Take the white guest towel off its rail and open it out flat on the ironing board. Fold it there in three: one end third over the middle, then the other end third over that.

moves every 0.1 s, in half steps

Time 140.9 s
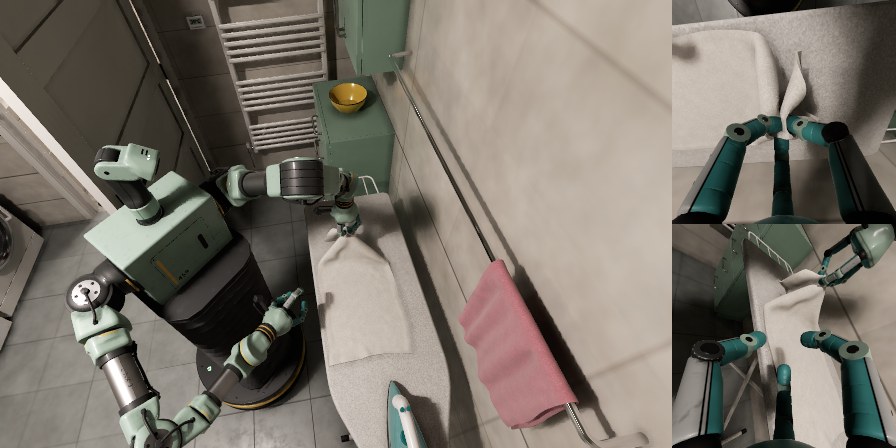C554 R457754372547532582588473460047t500468646i527515646m473516646e394709267 L496744429499600500442500581005t500510645i507496645m490491641e473634387

R480512602522534516500 L487494494500468500500
R484514605522534516500e481656584 L489494494500468500500
R487514607522534516500e480654602 L489494494500468500500
R493514606522534516500 L489494494500470500500
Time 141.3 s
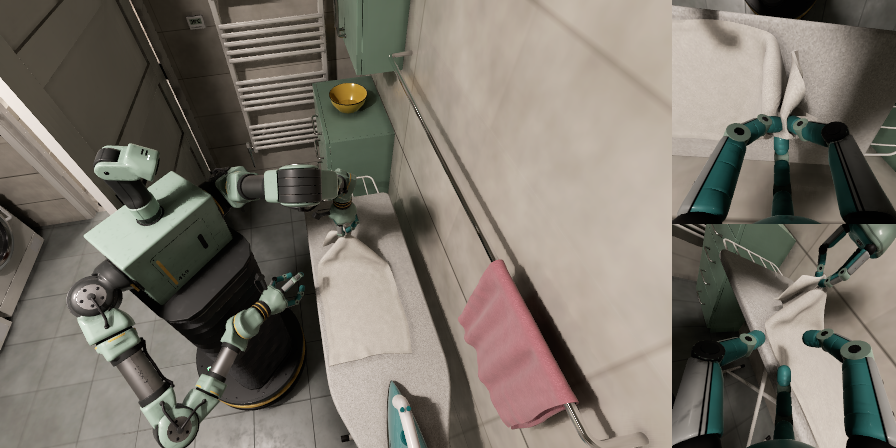C554 R455756389559528576581487442050t500467647i528516646m472516647e390734279 L495744428499600500428499570005t500510645i507496645m491491641e472636383

R496514601520532514500 L489492494500470498500
R499512587518528513500 L491494494500474498500
R500508571514522511500 L493494495498480500500
R500504545 L494496497498488500500
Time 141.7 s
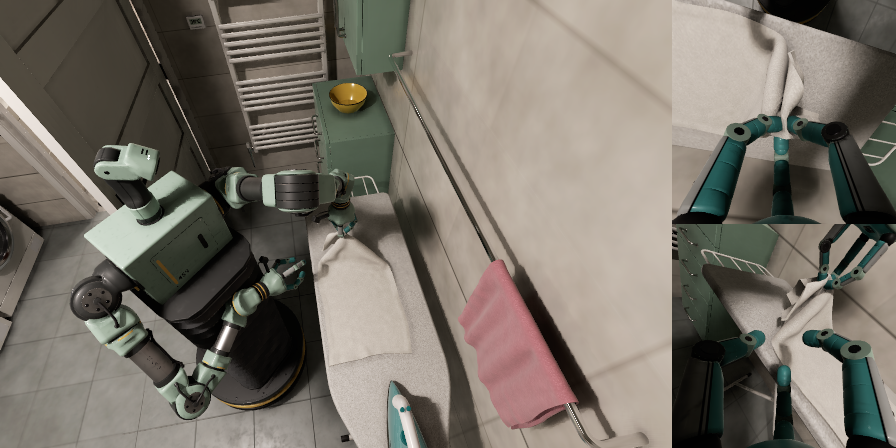C554 R455758403568525569572499430050t500467647i528516646m472516647e386754298 L494743427500600500419500559005t500510645i507496645m491491641e471637380

L496496499500494500500
hold
R498498502
hold
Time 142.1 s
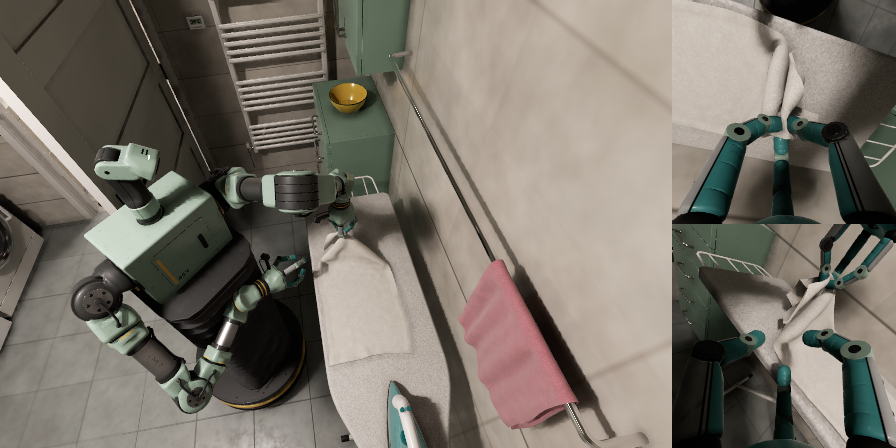C554 R455759404569525568570500429050t500467647i528516646m472516647e385757302 L494743427500600500418500558005t500510645i507496645m491491641e470637380

hold
hold
hold
hold
hold
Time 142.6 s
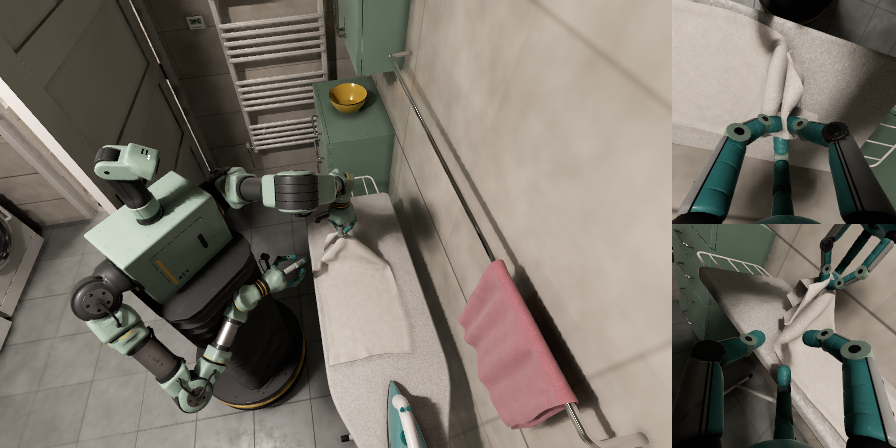C554 R455759405569525568571500429050t500467647i528516646m472516647e385757303 L494743427500600500418500558005t500510645i507496645m491491641e470637380

hold
hold
hold
hold
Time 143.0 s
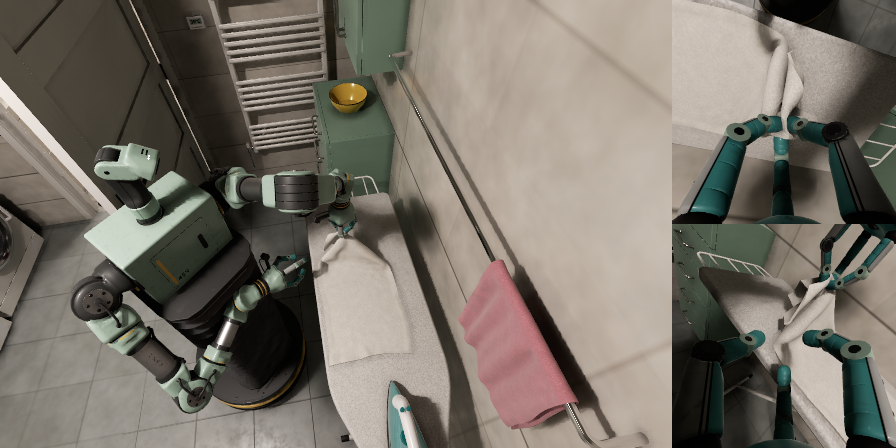C554 R455759405569525568571500429050t500467647i528516646m472516647e385757302 L494743427500600500418500558005t500510645i507496645m491491641e470637380

hold
hold
hold
hold
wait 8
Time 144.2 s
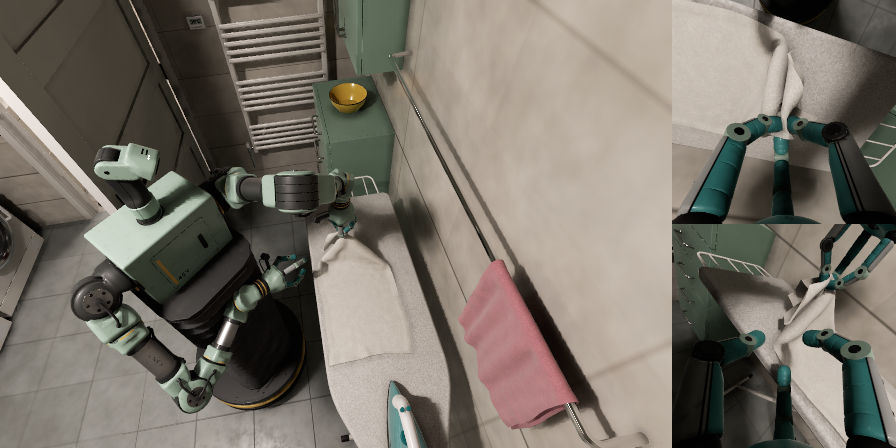C554 R455759405569525568571500429050t500467647i528516646m472516647e385757302 L494743427500600500418500558005t500510645i507496645m491491641e470637380

hold
hold
hold
hold
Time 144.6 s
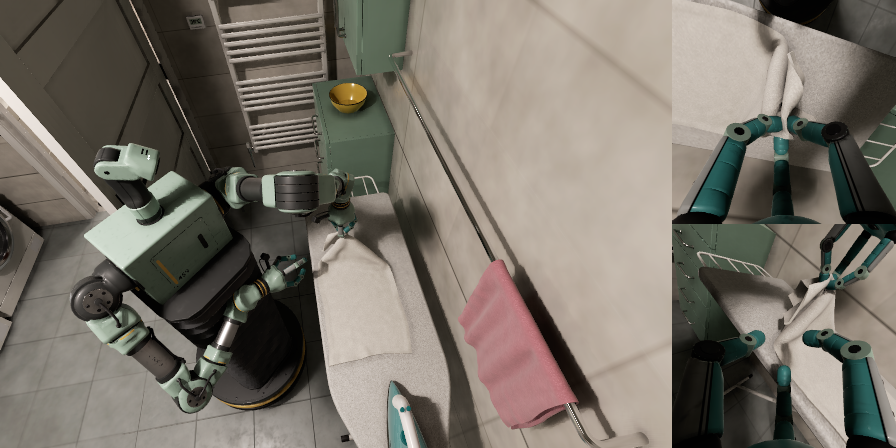C554 R455759405569525568571500429050t500467647i528516646m472516647e385757302 L494743427500600500418500558005t500510645i507496645m491491641e470637380

hold
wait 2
R499494506t500503500i498499500m502499500 L496494499500504500500
R500492512502502498500t500505498i494497498m506496498 L496490501500510500500
R504488523t500502500i498499500m502499500 L495486503500518500500e496484511
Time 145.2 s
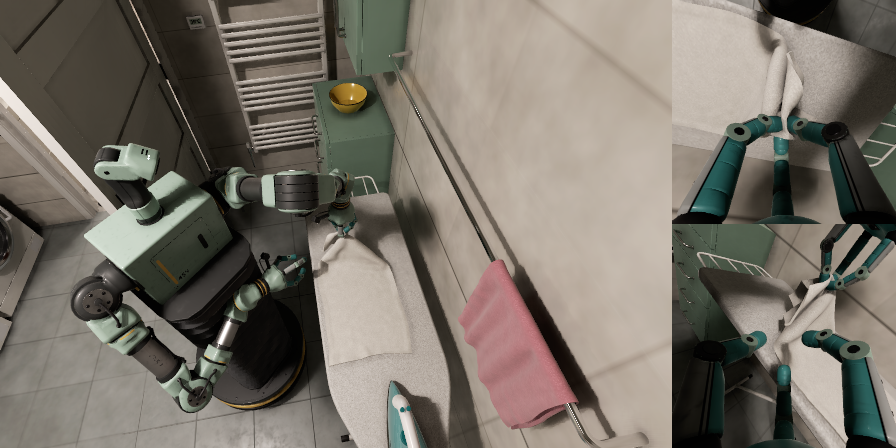C554 R456758405569525568570500429045t500470646i526515646m474515646e386757303 L494743427500600500420500559005t500510645i507496645m491491641e470637380

R505486529503504496500t500506499i493496498m507496498 L497482508500522500500
R508484534503504496500t500498501i501501501m499501501e514508535 L497478508500526500500
R508484536503504496500t500498501m498501501 L497478508500528500500
R508484536503502496500 L497476508500530498500
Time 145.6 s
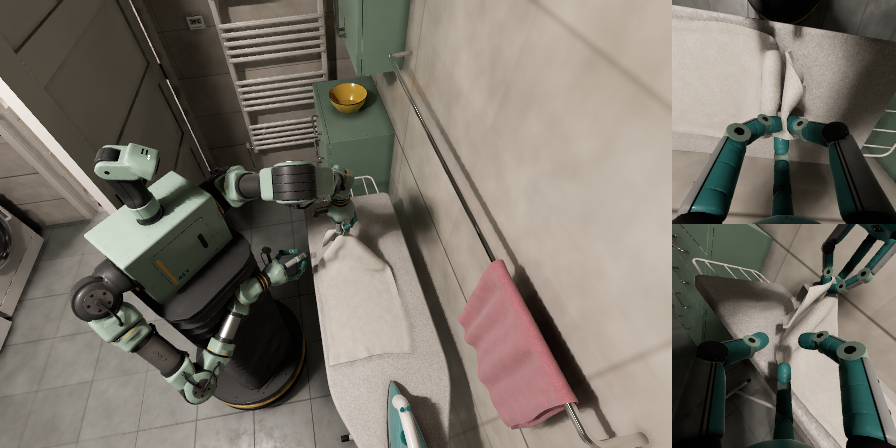C554 R457756410570523567569500428041t500470647i524514646m476514646e387759309 L494740429499600500428500570005t500510645i507496645m491491641e469633383

R508486536503502496500 L495478507500528500500
R507486530503502496500 L495480505500524500500
R504488525503502496500 L495484505500520500500
R502492514
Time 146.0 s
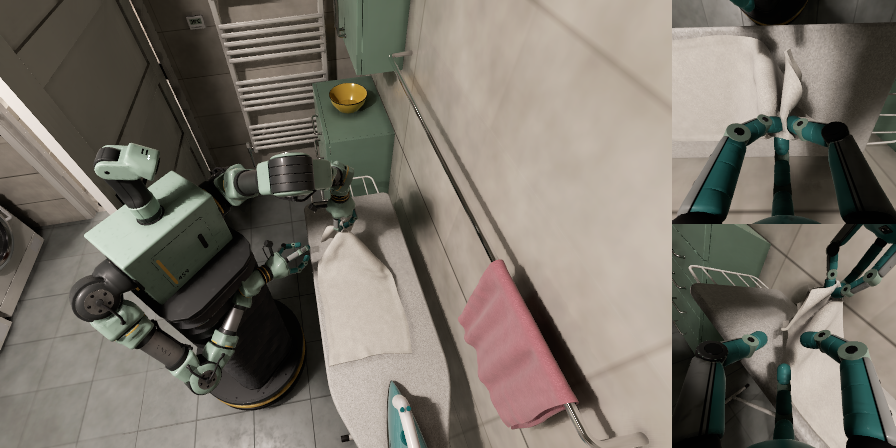C554 R459755416572521567568500427044t500470647i526515646m474515647e388761315 L493737430499600500439500579004t500510645i507496645m491491641e468629385

R499494508
L496496499
hold
hold
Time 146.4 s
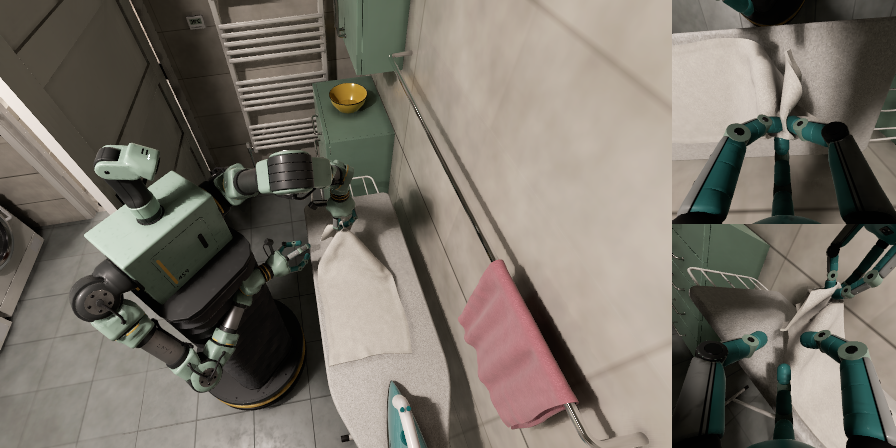C554 R459754417572520567568500427044t500470647i526515646m474515647e388761316 L493737430500600500441500581004t500510645i507496645m490491641e468629386

hold
hold
R496498499
hold
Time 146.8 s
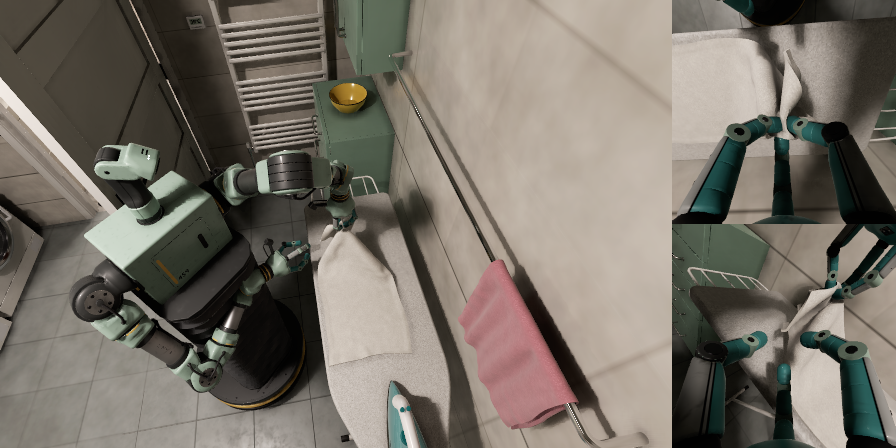C554 R459754417572520567568500427044t500470647i526515646m474515647e388761316 L493737430500600500441500581004t500510645i507496645m490491641e468629386

hold
hold
R496496499
hold
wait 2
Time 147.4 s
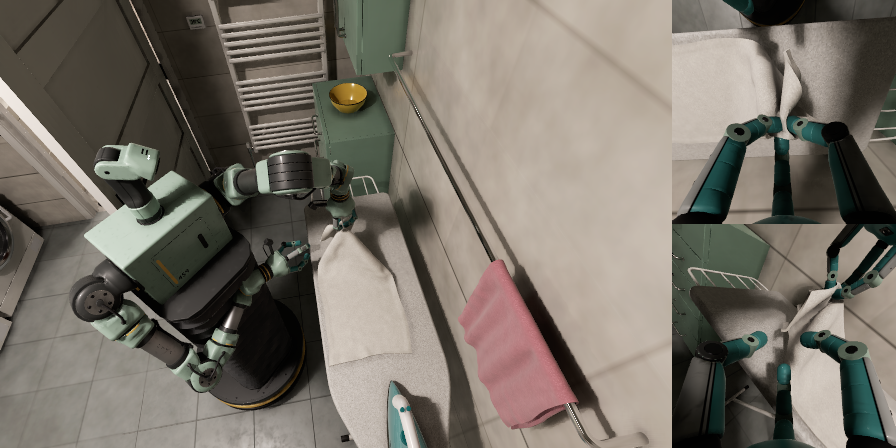C554 R459754417572520567568500427044t500470647i526515646m474515647e388761316 L493737430500600500441500581004t500510645i507496645m491491641e468629386

R507500507
R518502515
R534502526e530490526
R545504534e539486531
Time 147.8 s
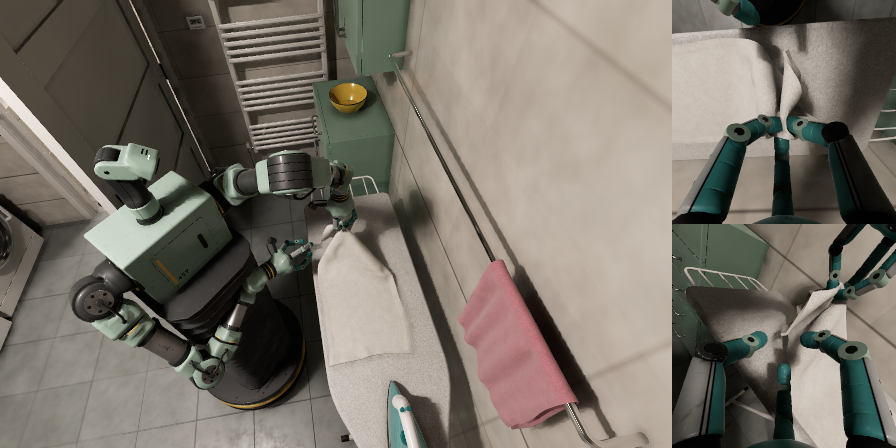C554 R462755419572520567568500427044t500470647i526515646m474515647e390761318 L493737430500600500441500581004t500510645i507496645m491491641e468629386

R554502540e546482539
R557504545e547482545
R557502545e545480546
R553502544e543480546
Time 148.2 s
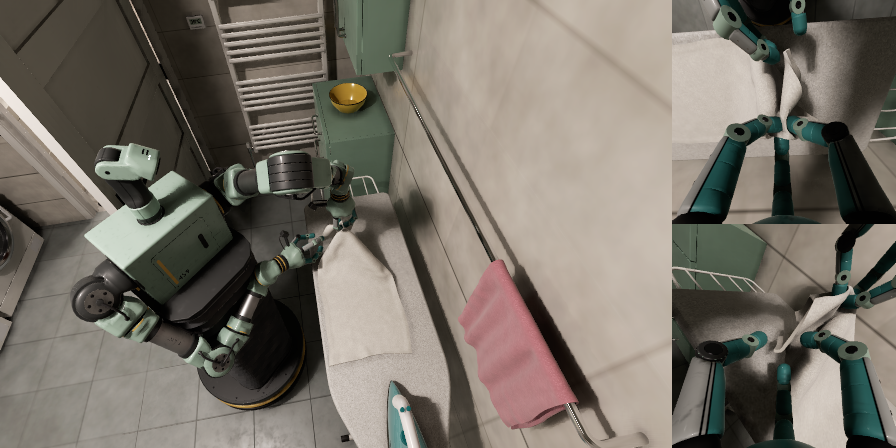C554 R472756426572520567568500427044t500470647i526515646m474515647e397758325 L494737430500600500441500581004t500510645i507496645m491491641e468629386

R544500536e535480541
R536500529e529484533
R521498518e519488522
Re510492510
